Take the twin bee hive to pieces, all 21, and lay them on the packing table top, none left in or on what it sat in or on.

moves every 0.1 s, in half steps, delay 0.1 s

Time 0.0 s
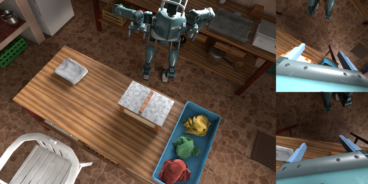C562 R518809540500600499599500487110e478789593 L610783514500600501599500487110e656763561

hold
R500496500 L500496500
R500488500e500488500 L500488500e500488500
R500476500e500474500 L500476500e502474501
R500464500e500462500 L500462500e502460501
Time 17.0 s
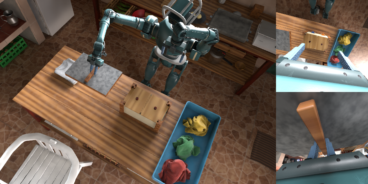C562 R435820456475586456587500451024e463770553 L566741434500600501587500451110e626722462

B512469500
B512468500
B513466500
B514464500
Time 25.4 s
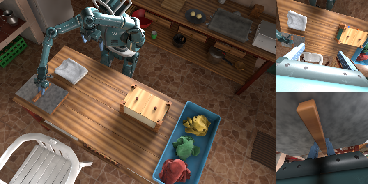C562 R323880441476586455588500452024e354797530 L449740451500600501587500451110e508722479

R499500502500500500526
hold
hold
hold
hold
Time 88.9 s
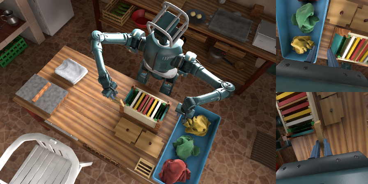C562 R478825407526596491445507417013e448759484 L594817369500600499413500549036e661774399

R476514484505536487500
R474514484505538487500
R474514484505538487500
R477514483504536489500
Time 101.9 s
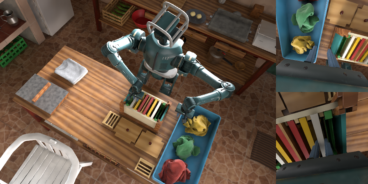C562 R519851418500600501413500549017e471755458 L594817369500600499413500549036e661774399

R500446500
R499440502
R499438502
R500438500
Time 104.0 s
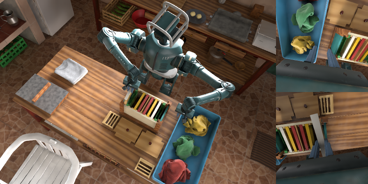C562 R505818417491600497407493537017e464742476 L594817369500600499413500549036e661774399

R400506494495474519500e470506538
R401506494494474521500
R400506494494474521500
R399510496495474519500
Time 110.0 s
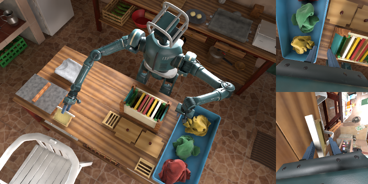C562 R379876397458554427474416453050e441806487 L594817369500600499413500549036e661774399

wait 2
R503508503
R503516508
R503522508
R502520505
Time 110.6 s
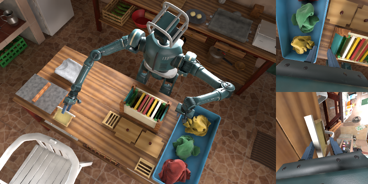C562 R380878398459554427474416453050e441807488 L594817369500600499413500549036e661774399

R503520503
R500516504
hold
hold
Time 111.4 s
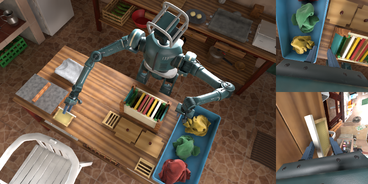C562 R380882399459554427474416453050e442811489 L594817369500600499413500549036e661774399

R514494520
R514472525
R514446531
R516428532
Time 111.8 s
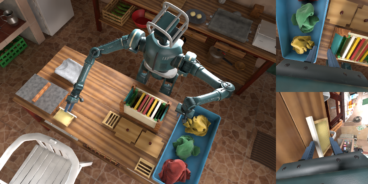C562 R383880403459555427473416452050e439810498 L594817369500600500413500549036e661774399

R516428530
R513456518500500500500
R504486506
hold
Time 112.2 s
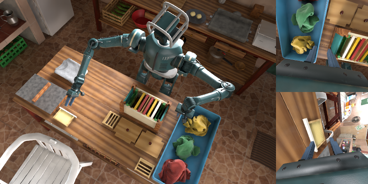C562 R387867409459554427473416452050e436803511 L594817369500600499413500549036e661774399

hold
R537486499507488503500
R573474500516478504500
R593466503519474505500
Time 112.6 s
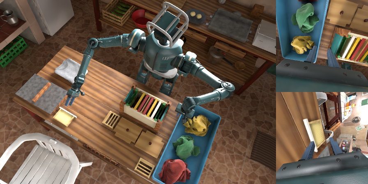C562 R389866409460556427475417450050e436801511 L594817369500600499413500549036e661774399

R599468506521472506500
R598468507521472506500e498452516 Le500500500
R598466507521470506500
R597466509521472506500
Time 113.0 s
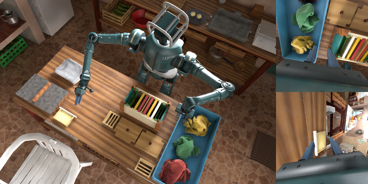C562 R408859410472564429490424435050e435792516 L594817369500600499413500549036e661774399

R595470509522472504500
R595470509522472504500
R597466509521470506500
R597464509521470506500
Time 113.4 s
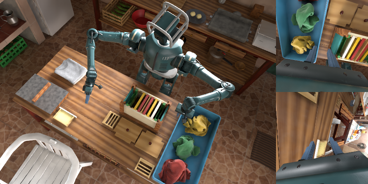C562 R428852411483574435507435424050e435785517 L594817369500600499413500549036e661774399

R597464509521472506500
R593466508521472506500e504466474
R591468509521472506500
R591468509521472506500
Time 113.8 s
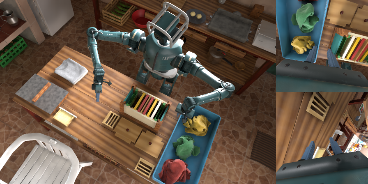C562 R448845413491582444526447419050e436780515 L594817369500600499413500549036e661774399

R593468508522472504500
R596470507522472504500
R597474505521472506496e518458441
R595478504519472505500
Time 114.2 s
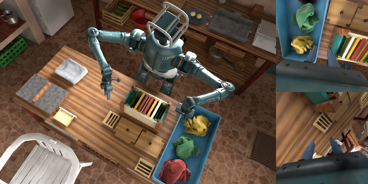C562 R467838415498590456544461419050e437773505 L594817369500600499413500549036e661774399

R595482504519472505495
R594486502519472505500
R594490500521472506495e540466419
R596496496521472506500
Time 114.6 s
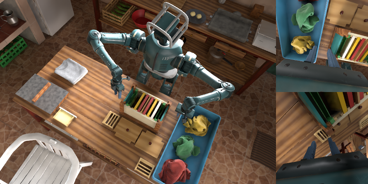C562 R489834416502596471563477426037e445764487 L594817369500600499413500549036e661774399

R596498494521472506495
R596502494522472504500
R596500494520472503495
R593504497519474505500e568492423
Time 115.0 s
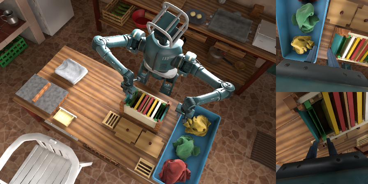C562 R507834414502599485576489436031e454761473 L594817369500600499413500549036e661774399

R588512499518474505500
R565530499514482503500
R537546497507490503500
R512548496502496501500
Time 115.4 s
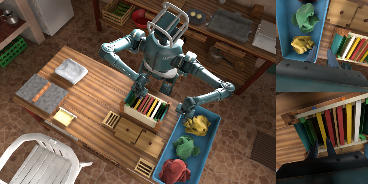C562 R524836414500600498586499450026e467761458 L594817369500600499413500549036e661774399

R503542497500498500503
R498534499
R498528499500500500496
hold
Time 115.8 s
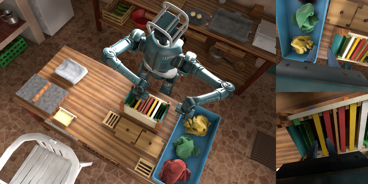C562 R526845413499600500587500452029e469766454 L594817369500600499413500549036e661774399

R500504500
hold
R500500500
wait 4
R500504500
R497510501499500497500
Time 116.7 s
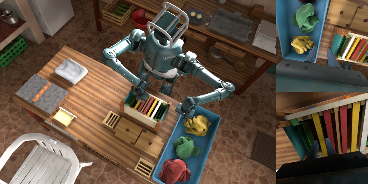C562 R526847413500600500587500451025e469767454 L594817369500600499413500549036e661774399

R497512501
R499512502
R500512500e505498498
R500512500
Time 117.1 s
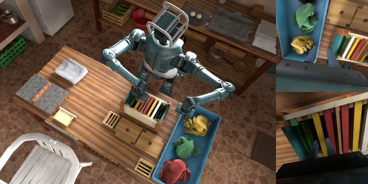C562 R526850413501600499587499451025e468768454 L594817369500600499413500549036e661774399

R500510500
R500510500
R500512500
R500512500
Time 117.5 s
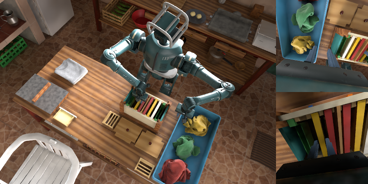C562 R526852413501600499587499451025e468769453 L594817369500600499413500549036e661774399

R500512500
R500508500
hold
hold
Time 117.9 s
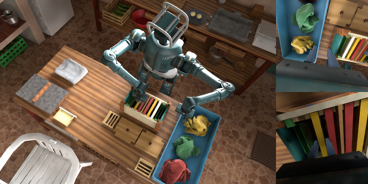C562 R526854413501600499587499451025e469770453 L594817369500600499413500549036e661774399

R500500500500500500475
hold
hold
hold
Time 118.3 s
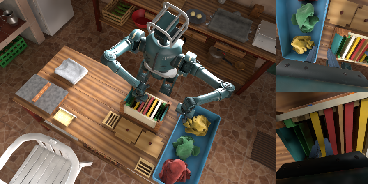C562 R526854413501600499587499451018e469770453 L594817369500600499413500549036e661774399

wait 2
R500494500
R499484502
R500468500
R498454499
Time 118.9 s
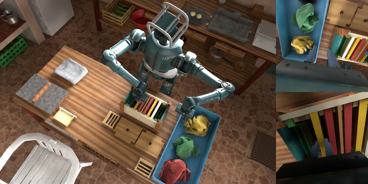C562 R526852414501600499587499451017e468769453 L594817369500600499413500549036e661774399

R499440497
R500432500
R501428498
R499428497
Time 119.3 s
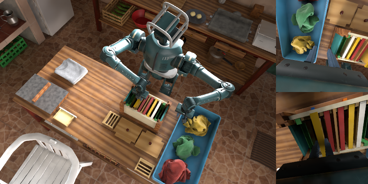C562 R525840413501600499587499451017e468764456 L594817369500600499413500549036e661774399

R499430497e502464516
R496430499500502500500
R486436497496506500500
R469450497492510499500
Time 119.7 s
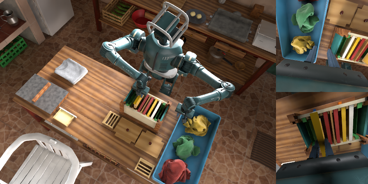C562 R525825413501600499587499451017e468757459 L594817369500600499413500549036e661774399

R446472495489518496500
R427490489485524494500
R417502488481528495500
R414502489481528495500
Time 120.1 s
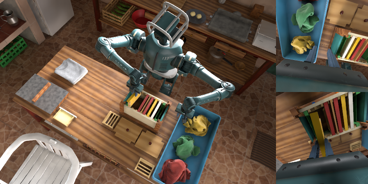C562 R513821411503599489579491440017e460756468 L594817369500600499413500549036e661774399

R414502489481530495500e455508562
R416500485481530495500
R418498484481528495500
R418498486482528495500
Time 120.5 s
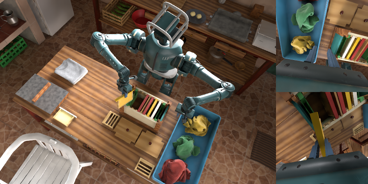C562 R495821409503597474564479426017e450758481 L594817369500600499413500549036e661774399

R414504484482528497500
R413508482481528499500
R418512479482528497500
R423516477482530497500e483518532
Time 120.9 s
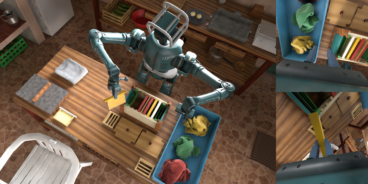C562 R478822405500592462547466419018e443763491 L594817369500600499413500549036e661774399

R423520477480530497500
R424524475479528498500
R427530472480528497500
R432534470481528495500
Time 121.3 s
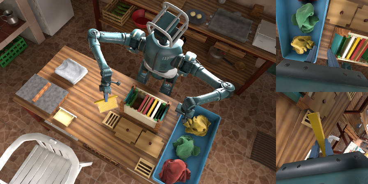C562 R462826401493586450529453416017e440768497 L594817369500600499413500549036e661774399

R435540469481528495500
R438546466481528495500e495526492
R441550463481528495500
R444552461481528495500
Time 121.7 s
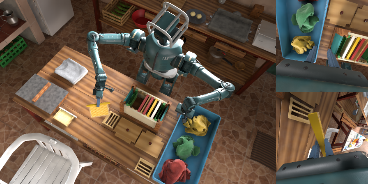C562 R448836394485579441510441420017e438774498 L594817369500600499413500549036e661774399

R445554464479530494500
R445552464479528494500
R443550463479528494500
R441550463481528495500
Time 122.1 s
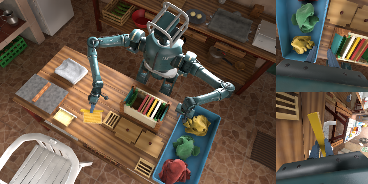C562 R436848387475571434491431428017e438782493 L594817369500600499413500549036e661774399

R441554463481530495500
R445556464481528495500
R453558467482524495500
R462556470486518497500e518550464
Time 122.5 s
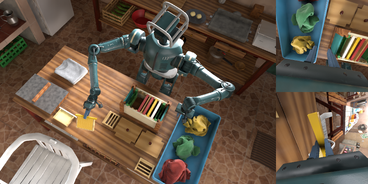C562 R423861379463563431474422443017e440797485 L594817369500600499413500549036e661774399

R474552477492510499500
R486542482496504500500
R493534485
R496530488
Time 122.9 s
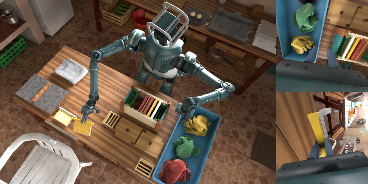C562 R419870375460560431471420447017e443803481 L594817369500600499413500549036e661774399

R498516493
hold
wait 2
R500504500
R501508498
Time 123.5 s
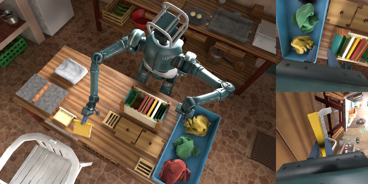C562 R418873374459560431472420447017e445806478 L594817369500600499413500549036e661774399

R500500500500500500500
R500498500501500498500
hold
hold
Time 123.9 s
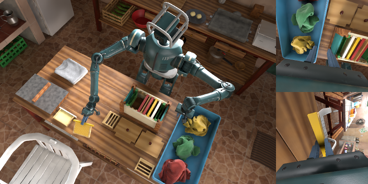C562 R418873374460560431471420447017e445806478 L594817369500600499413500549036e661774399

hold
hold
R500500500499500497533
hold
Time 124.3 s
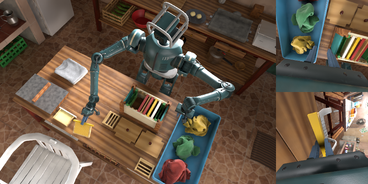C562 R418873374460560431471420447018e445806478 L594817369500600499413500549036e661774399

hold
hold
hold
hold
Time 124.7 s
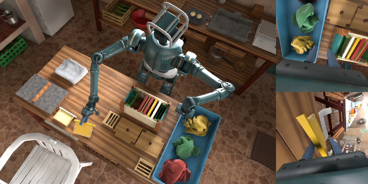C562 R418873374460560431470420448050e445806478 L594817369500600499413500549036e661774399

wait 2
R502506501
R503514503
R504522506500498500500
R504524506
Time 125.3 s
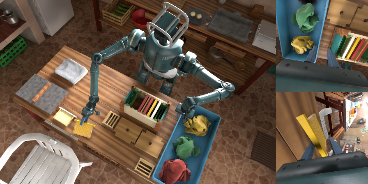C562 R419875374460560431470420448050e445807478 L594817369500600499413500549036e661774399

R504526506
R505526508
R506522511
R509518516
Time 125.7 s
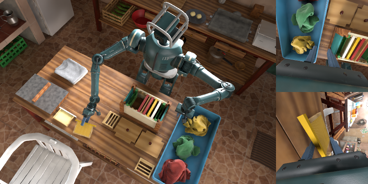C562 R419880375461560430471420447050e446810479 L594817369500600499413500549036e661774399

R512508520
R512498524
R515474527
R516448530
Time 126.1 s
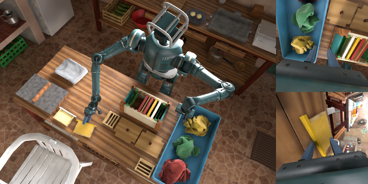C562 R422882380461560430471420447050e443811485 L594817369500600499413500549036e661774399

R516430530e475452538
R515430527
R511454517
hold
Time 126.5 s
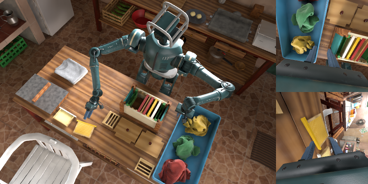C562 R425869385461560430471420448050e439804491 L594817369500600499413500549036e661774399

hold
hold
R521484512507488503500
R544470525515478506500
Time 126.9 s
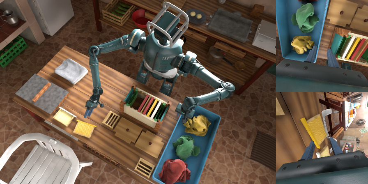C562 R426867386461560430471420447050e438801493 L594817369500600499413500549036e661774399

R554460531519472505500
R556464532521470506500
R556464532521470506500
R557466535521470506500
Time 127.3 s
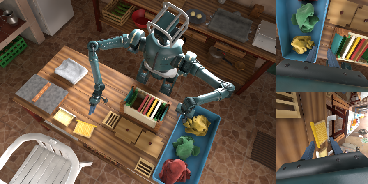C562 R436860392471567432485426434050e437794497 L594817369500600499413500549036e661774399

R555466534521470506500
R555466534521470506500e499454513
R555464534519470505500
R554464533519472505500
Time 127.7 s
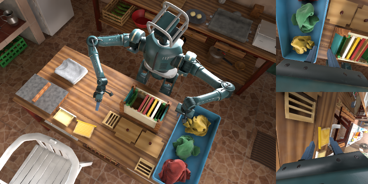C562 R447853399482576437504437423050e436785500 L594817369500600499413500549036e661774399

R554466533522472504500
R555466534522470504500
R554466533521470506500
R552464533519472505500
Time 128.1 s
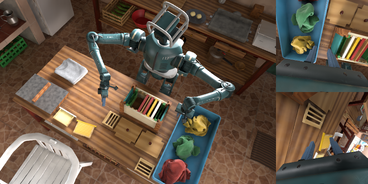C562 R459846406491584446522449417050e437778502 L594817369500600499413500549036e661774399

R554464531519472505500e509466493
R556468528519472505503
R564472522521470506500
R573476517521470506494
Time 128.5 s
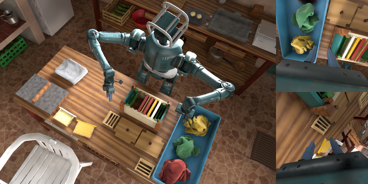C562 R470838412497590457542462417050e438772501 L594817369500600499413500549036e661774399

R584482511521470506500
R592486505519472505489
R597490499519472505500e540468423
R600496496518474505492
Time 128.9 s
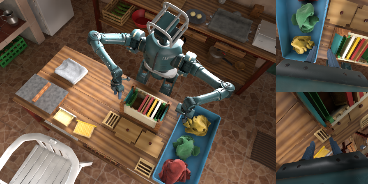C562 R487834415501596471560476424043e443766490 L594817369500600499413500549036e661774399

R602500492518474505500
R600502489518474505495
R599498487518474505500e568488417
R597496486518476505495
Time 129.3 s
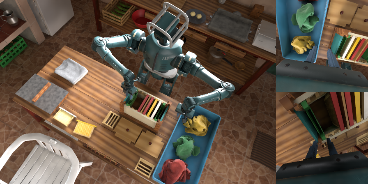C562 R508834413502599484574488434030e454762472 L594817369500600499413500549036e661774399

R597498488516476504500
R589506491514478503500
R567526493512482502500
R541546494508490501500
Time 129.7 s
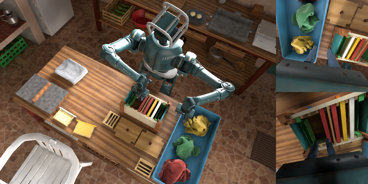C562 R528834410500600496585498447025e469761456 L594817369500600499413500549036e661775399

R519552496e519520477
R505544498
R498534499
R497528501
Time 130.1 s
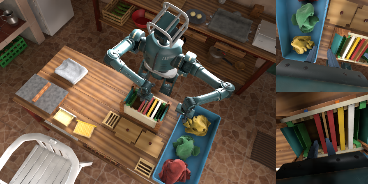C562 R533843409500600500587500451025e475766450 L594817369500600499413500549036e661774399

R498516499
hold
R500500500500498500500
hold
